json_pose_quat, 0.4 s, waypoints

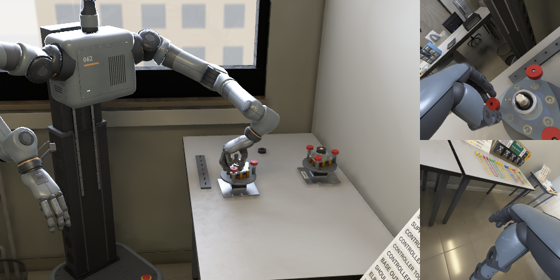R 443 -406 157, 0 0 -100, 100 0 0, 96, tips 17 -13 122, 29 106 123, 6 107 125, -18 107 121. L 537 242 116, -1 0 -100, 67 74 -1, 25, tips 17 -22 124, 25 -65 125, 6 -64 125, -14 -42 56. Base. Camera 1541 -894 883, -64 65 -40, 71 71 1
{"right": {"position": [0.443, -0.406, 0.157], "rotation": [0.001, -0.707, -0.707, 0.000], "gripper": 0.096, "thumb": [0.017, -0.013, 0.122], "index": [0.029, 0.106, 0.123], "middle": [0.006, 0.107, 0.125], "ring": [-0.018, 0.107, 0.121]}, "left": {"position": [0.537, 0.242, 0.116], "rotation": [0.005, -0.357, -0.934, 0.002], "gripper": 0.025, "thumb": [0.017, -0.022, 0.124], "index": [0.025, -0.065, 0.125], "middle": [0.006, -0.064, 0.125], "ring": [-0.014, -0.042, 0.056]}, "base": [0.000, 0.000, 0.000]}

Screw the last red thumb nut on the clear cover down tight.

{"right": {"position": [0.443, -0.405, 0.158], "rotation": [0.000, -0.707, -0.707, 0.000], "index": [0.029, 0.106, 0.124]}, "left": {"position": [0.537, 0.243, 0.116], "rotation": [0.003, 0.060, -0.998, 0.000], "gripper": 0.034, "thumb": [0.017, -0.021, 0.123], "index": [0.026, -0.072, 0.125], "middle": [0.006, -0.071, 0.125], "ring": [-0.013, -0.040, 0.064]}}
